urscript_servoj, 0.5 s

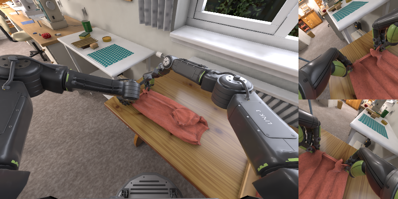R joints 82 10 -94 44 115 -51 -25, 621 11 18, -19 13 -97, 61 79 -1, 0, tips 14 38 124, 22 51 126, 3 49 126, -13 47 122, -28 49 110. L joints 96 24 -115 106 53 -82 139, 517 95 23, 15 -17 -97, -73 -68 1, 0, tips 16 -39 125, 21 -54 127, 5 -50 126, -13 -47 122, -28 -49 109. Torso joints 284. Base. Head 0 49. Camera 101 0 510, 66 0 -75, 0 -100 0
servoj([1.4269, 0.1712, -1.6329, 0.7654, 2.0052, -0.8877, -0.4339]) # right
rq_move(255) # right
set_thumb([0.014, 0.038, 0.124]) # right
set_index([0.022, 0.051, 0.126]) # right
set_middle([0.003, 0.049, 0.126]) # right
set_ring([-0.013, 0.047, 0.122]) # right
set_little([-0.028, 0.049, 0.110]) # right
servoj([1.6818, 0.4107, -2.0043, 1.8422, 0.9214, -1.4341, 2.4211]) # left
rq_move(255) # left
set_thumb([0.016, -0.039, 0.125]) # left
set_index([0.021, -0.054, 0.127]) # left
set_middle([0.005, -0.050, 0.126]) # left
set_ring([-0.013, -0.047, 0.122]) # left
set_little([-0.028, -0.049, 0.109]) # left
set_torso([0.284])
set_base([0.000, 0.000, 0.0000])
set_head([-0.0017, 0.8512])

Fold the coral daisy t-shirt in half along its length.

servoj([1.4263, 0.1818, -1.6357, 0.7822, 2.0012, -0.8832, -0.4272]) # right
set_thumb([0.021, 0.079, 0.100]) # right
set_index([0.018, 0.024, 0.112]) # right
set_middle([0.005, 0.035, 0.118]) # right
set_thumb([0.017, -0.060, 0.116]) # left
set_index([0.020, -0.037, 0.120]) # left
set_middle([0.005, -0.044, 0.122]) # left
set_little([-0.028, -0.050, 0.109]) # left
set_base([0.000, 0.000, -0.0002])
